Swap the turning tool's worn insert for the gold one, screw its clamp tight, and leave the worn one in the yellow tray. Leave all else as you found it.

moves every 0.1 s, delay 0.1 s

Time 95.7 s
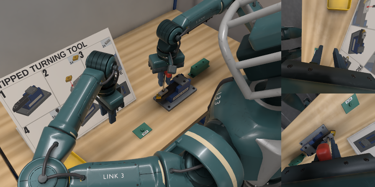C547 R523666416500600500401500486017e583603460 L477661374500600500432500573032e457618302

R499502500500554500500
R499502500500551500500
R499499500500529500500
R499496500500503500500
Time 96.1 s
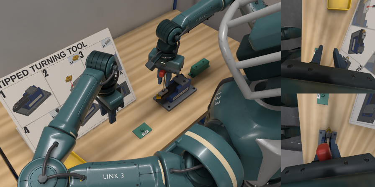C547 R522666416500600500412500548017e584599458 L477661374500600500432500573032e457618302

R500495500500476500500e501500501
R500497500500456501500
R501500500500448500500
R502501500500447500500
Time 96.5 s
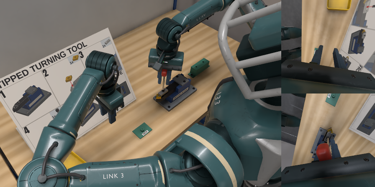C547 R523664416500600500400500496017e583601459 L477661374500600500432500573032e457618302

R501500500500447500500
R501500500500447500500
R500500501500447500500
R500500501500447500500
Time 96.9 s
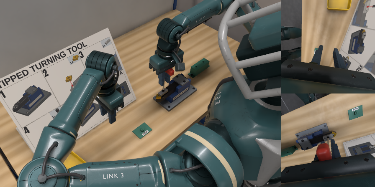C547 R523664416500600500434500425017e583607461 L477661374500600500432500573032e457618302

R500500500500447501500
R501500500500446500500e500507502
R501500501500446500500
R500500501500447500500
